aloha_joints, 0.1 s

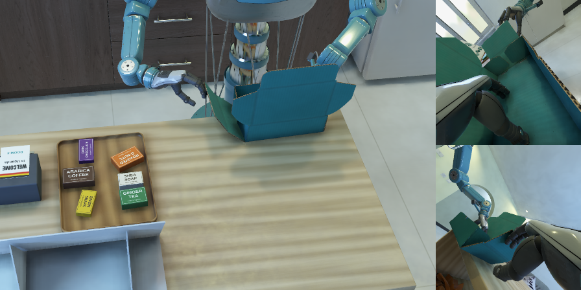R joints -1 30 3 74 131 -68 -111, 412 -263 869, 47 67 -57, 32 47 82, 51, tips 15 13 124, 21 79 125, 4 80 125. L joints 41 15 -54 76 55 -55 -30, 478 14 816, 1 -2 -100, -38 93 -2, 88, tips 15 5 124, 21 -98 126, 4 -97 126. Torso joints 368. Base. Camera 1845 -530 2222, -67 16 -73, 18 98 5
[0.709, 0.268, -0.935, 1.323, 0.958, -0.952, -0.532, 0.92, 0.015, 0.005, 0.124, 0.021, -0.098, 0.126, 0.004, -0.097, 0.126, -0.020, 0.515, 0.050, 1.295, 2.289, -1.189, -1.930, 0.53, 0.015, 0.013, 0.124, 0.021, 0.079, 0.125, 0.004, 0.080, 0.125, 0.368, 0.000, 0.000, 0.000]

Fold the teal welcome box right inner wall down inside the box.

[0.710, 0.258, -0.942, 1.287, 0.956, -0.950, -0.542, 0.92, 0.015, 0.003, 0.125, 0.021, -0.099, 0.126, 0.002, -0.105, 0.127, 0.102, 0.555, -0.035, 1.256, 2.259, -1.277, -1.860, 0.54, 0.015, 0.014, 0.124, 0.021, 0.081, 0.125, 0.004, 0.080, 0.125, 0.368, 0.000, 0.000, 0.000]
